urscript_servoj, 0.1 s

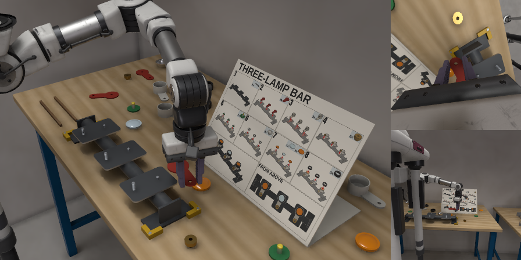R joints 5 104 97 106 78 79 0, 499 -415 113, 0 0 -100, -94 33 0, 30. Torso joints 683. Base. Camera 82 -1007 711, 50 68 -54, 80 -59 -1
servoj([0.0952, 1.8201, 1.7003, 1.8499, 1.3591, 1.3790, 0.0032])
rq_move(186)
set_torso([0.683])
set_base([0.000, 0.000, 0.0000])

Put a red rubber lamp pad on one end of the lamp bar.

servoj([0.0443, 1.8264, 1.6464, 1.9496, 1.3461, 1.4109, 0.2782])
rq_move(255)
set_base([0.000, 0.000, 0.0002])
